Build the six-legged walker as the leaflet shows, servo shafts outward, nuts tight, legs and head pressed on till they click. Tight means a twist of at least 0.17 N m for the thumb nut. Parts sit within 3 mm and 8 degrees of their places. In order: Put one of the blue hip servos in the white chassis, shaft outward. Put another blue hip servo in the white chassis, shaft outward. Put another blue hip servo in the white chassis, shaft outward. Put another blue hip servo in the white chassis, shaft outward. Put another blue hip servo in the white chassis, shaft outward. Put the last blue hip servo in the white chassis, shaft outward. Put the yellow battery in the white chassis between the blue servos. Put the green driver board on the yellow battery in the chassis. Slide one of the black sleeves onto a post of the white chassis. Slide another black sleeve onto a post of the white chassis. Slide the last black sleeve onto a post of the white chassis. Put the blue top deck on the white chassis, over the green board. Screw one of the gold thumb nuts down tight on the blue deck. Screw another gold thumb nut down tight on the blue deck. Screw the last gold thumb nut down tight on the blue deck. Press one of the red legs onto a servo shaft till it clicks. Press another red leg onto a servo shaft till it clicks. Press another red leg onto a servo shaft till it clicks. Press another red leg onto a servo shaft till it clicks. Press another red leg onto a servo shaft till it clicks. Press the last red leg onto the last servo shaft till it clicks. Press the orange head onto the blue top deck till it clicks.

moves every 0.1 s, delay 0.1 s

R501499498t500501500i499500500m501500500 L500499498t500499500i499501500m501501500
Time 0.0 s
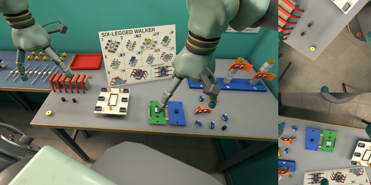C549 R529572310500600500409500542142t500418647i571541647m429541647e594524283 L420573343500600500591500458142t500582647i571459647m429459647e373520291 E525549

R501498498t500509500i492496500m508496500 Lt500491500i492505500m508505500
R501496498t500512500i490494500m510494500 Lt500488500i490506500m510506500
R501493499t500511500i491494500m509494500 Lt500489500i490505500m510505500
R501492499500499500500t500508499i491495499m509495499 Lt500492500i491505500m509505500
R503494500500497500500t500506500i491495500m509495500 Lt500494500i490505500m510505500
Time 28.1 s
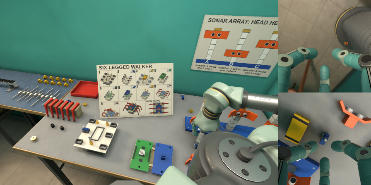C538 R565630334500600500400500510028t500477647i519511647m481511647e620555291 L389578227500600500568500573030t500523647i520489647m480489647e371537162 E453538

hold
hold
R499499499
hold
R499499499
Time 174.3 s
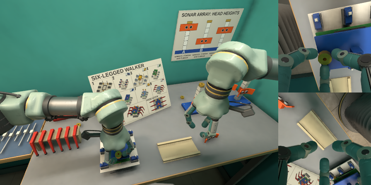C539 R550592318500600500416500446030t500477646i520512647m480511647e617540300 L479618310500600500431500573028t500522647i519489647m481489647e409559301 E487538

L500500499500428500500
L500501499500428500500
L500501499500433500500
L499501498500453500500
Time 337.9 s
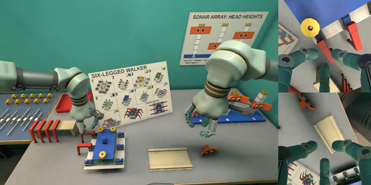C539 R550592319500600500416500446031t500477647i520511647m480512647e617544301 L442621340495600495506495400026t500521646i518490647m482489647e403531294 E487538

L502499498501493500500t500495500m504503500
L504499497502487500500i495502500m505503500
L506500497503481499500t500495500i495502500m505503500
L507500496503478498500t500495500i495503500m505503500
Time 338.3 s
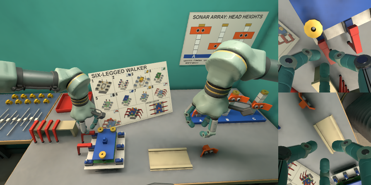C539 R550592319500600500416500446031t500477647i520511647m480512647e617544301 L443621340496600496517497402015t500516646i513492647m487492647e403531294 E487538

L508500496503476498500t500495500i495503500m505503500
L508499496503476498500t500495500i495503500m505503500
L507499496502478498500t500495500i495503500m505503500
L506500496502480498500t500495500i495503499m505503499
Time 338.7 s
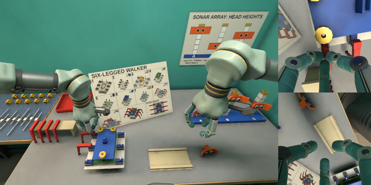C539 R550592319500600500416500446031t500477647i520511647m480512647e617544301 L446621339498600499543500410003t500510647i508495647m492496647e402531294 E487538

L504503497t500495500
L501506498501493499500t500498499i496502498m504502498
L500508498t500496498i494504497m507504497
L499509498t500494497i491505495m510506495
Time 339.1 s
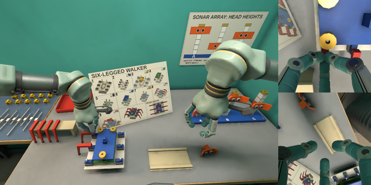C539 R550592319500600500416500446031t500477647i520511647m480512647e617544301 L447622339500600500553500415000t500508647i507496647m494497647e401532294 E487538

L499511498t500489494i485508491m515508491
L499514498t500486492i481510488m519510488
Li482510488
Lm518510488
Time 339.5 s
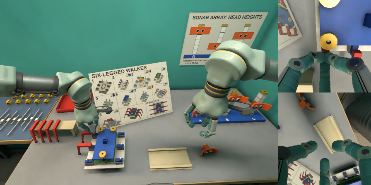C538 R550592319500600500416500446031t500477647i520511647m480512647e617544302 L447622340500600501553501415000t500507646i506497646m494497647e401533295 E487538

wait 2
L499506497t500490494i485508490m515508490
L499499497t500500498i496502496m504502496
L498493497499499500500t500511500i509495499m491494499
L494487499499497500500t500515501i513492501m487492501
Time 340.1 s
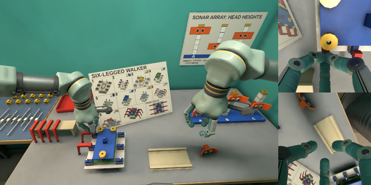C539 R550592319500600500416500446031t500477647i520511647m480512647e617544302 L447622339500600500553500415000t500508646i506497646m494497646e401533295 E487538

L481482502500489500500
L465480506500479500500m492495501
L447483511500468500500
L435487515500460500500e477498484
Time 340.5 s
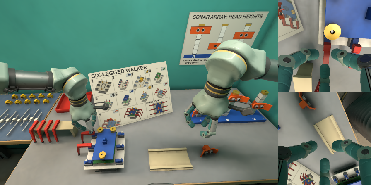C539 R550592319500600500416500446031t500477647i520511647m480512647e617544301 L440617340500600500565500424027t500522647i518490647m482490647e396530291 E487538

L428491517500456500500
L426493518500454501500
L427495517500455501500
L432496516500458501500
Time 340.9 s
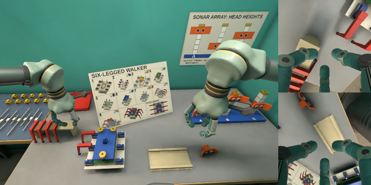C539 R550592319500600500416500446031t500477647i520511647m480512647e617544301 L418614346500600499593500464028t500522647i519489647m481489646e390531286 E487538

L445500512501466500500
L461503508501476500500
L478503504501487500500
L490501501500494501500
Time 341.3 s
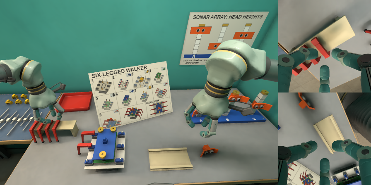C539 R550592319500600500416500446031t500477647i520511647m480512647e617544301 L400615351501600500600499500028t500522647i519489647m481489646e387534285 E487538

hold
hold
hold
hold
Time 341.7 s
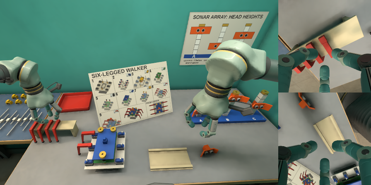C539 R550592319500600500416500446031t500477647i520511647m480512647e617544301 L399615351500600499600500504028t500522647i519489647m481489646e387534285 E487538

hold
hold
L501499498
hold
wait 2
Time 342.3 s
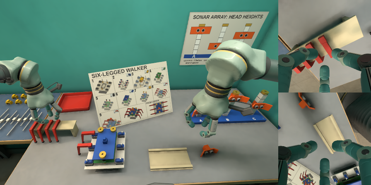C539 R550592319500600500416500446031t500477647i520511647m480512647e617544301 L399615351500600499600500504028t500522647i519489647m481489646e387534285 E487538

hold
L500512499
L500525499501499500500
L500532499
L500528499
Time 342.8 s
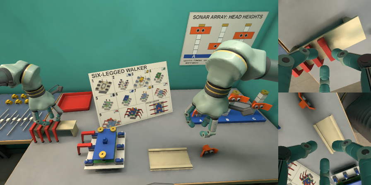C539 R550592319500600500416500446031t500477647i520511647m480512647e617544301 L399621351500600500600500504028t500522647i519489647m481489646e387538286 E487538

L500517499
L500508498
hold
hold
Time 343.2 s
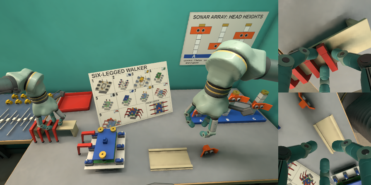C539 R550592319500600500416500446031t500477647i520511647m480512647e617544301 L399626351500600500600500504028t500522647i519489647m481489646e387541286 E487538

Lt500495499i495503499m503502500
Lt500494499m504502500
Lt500495500i495503500m504502500
Lt500496500i496502500m504502500
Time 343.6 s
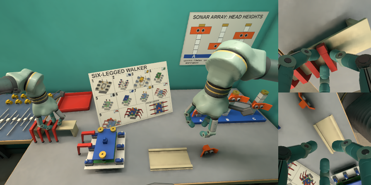C539 R550592319500600500416500446031t500477647i520511647m480512647e617544301 L399626351500600500600500504020t500518646i515491647m484490647e387541286 E487538

Lt500501500i501500500m504503500
Lm504503500
Lm505503500
Lm505503500
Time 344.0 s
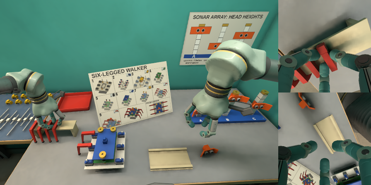C539 R550592319500600500416500446031t500477647i520511647m480512647e617544301 L399626351500600500600500504019t500519647i515491647m487492647e387541286 E487538

Lm505503500
Lm503502499
Lt500496498i495502498m504503497
hold
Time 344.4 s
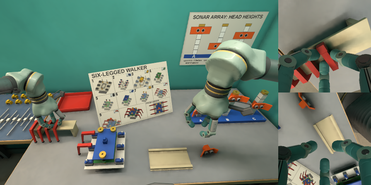C539 R550592319500600500416500446031t500477647i520511647m480512647e617544301 L399626351500600500600500504016t500519647i515492646m491494647e387541286 E487538

L500499497t500495498i495502498
L501499489500500499500t500496499i499502499
L501498479t500497499i499502499m503503498e485501487
L501498470e480500483
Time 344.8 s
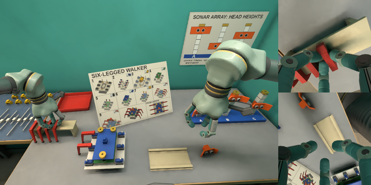C539 R550592319500600500416500446031t500477647i520511647m480512647e617544301 L399626349500600500600500504013t500518646i512493645m492493646e385540284 E487538

L501499468501500500500
L500503474505500501500
L501507482509500501500
L501507491509500501500
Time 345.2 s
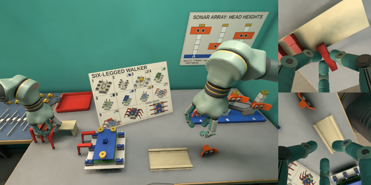C539 R550592319500600500416500446031t500477647i520511647m480512647e617544301 L399627341499600505600500504012t500518646i511493645m492493646e377540277 E487538

hold
hold
hold
hold
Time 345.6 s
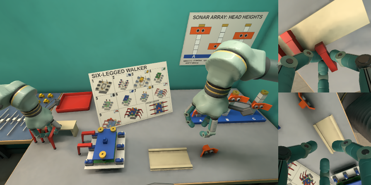C539 R550592319500600500416500446031t500477647i520511647m480512647e617544301 L399628340499600510600501505011t500518646i511493645m494494645e375540275 E487538

Lt500494498i495503498m503505498
L500499498t500489496i490506495m508509495
L500494498t500487495i488508493m511510493
L502486497500502500500t500487494m510510492
L509476492499510501500i491507494m510510492
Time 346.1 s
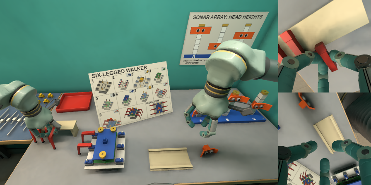C539 R550592319500600500416500446031t500477647i520511647m480512647e617544301 L400627340499600509600501504007t500517646i508494644m496494644e375539274 E487538

L520469486498520502500
L534473477496534503500
L545481470495546504500
L551492465493553504500
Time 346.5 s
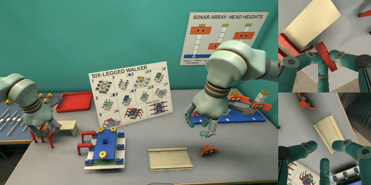C539 R550592319500600500416500446031t500477647i520511647m480512647e617544301 L409619334499600507596503473007t500517646i508494644m496494644e376532274 E487538

L553497464493555504500
L550501465493553503500i492507495m509511493
L548501467493550501500
L543501469493545500500
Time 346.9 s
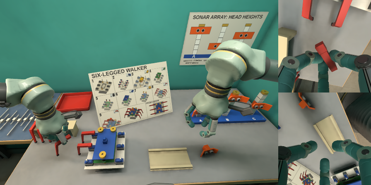C539 R550592319500600500416500446031t500477647i520511647m480512647e617544301 L425618322496600500563503422007t500517646i508495644m496495644e382528278 E487538

L540502471494542500500
L538504473494540499500
L536506475495538499500
L528509480495529499500
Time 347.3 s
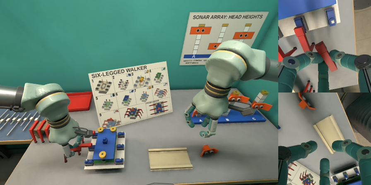C539 R550592319500600500416500446031t500477647i520511647m480512647e617544301 L438620313496600495521496402007t500517646i508495644m496495644e388527284 E487538

L518509486497519499500t500486493m508512493
L508507493
L503503496
hold
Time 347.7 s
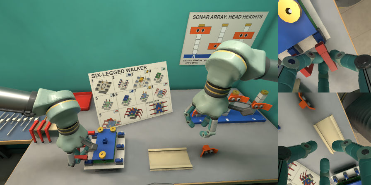C539 R550592319500600500416500446031t500477647i520511647m480512647e617544301 L443623310495600493504494400007t500517646i508495644m496495644e391528286 E487538

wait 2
L499500499
L499502499500499499500
L498504499500498499500
L498505499501497499500i493507495m507513493
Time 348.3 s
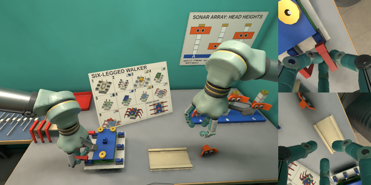C539 R550592319500600500416500446031t500477647i520511647m480512647e617544301 L443623310496600493504493400007t500517646i508495644m496495644e391529286 E487538

L498506499
L499506498
L499507498500499500500
L500505499
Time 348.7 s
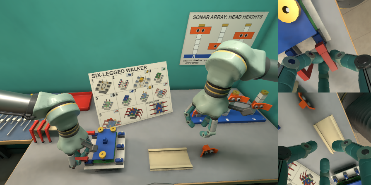C539 R550592319500600500416500446031t500477647i520511647m480512647e617544301 L443625310497600494507494400007t500518646i508495644m495495644e391530287 E487538

hold
hold
Li494507496
hold
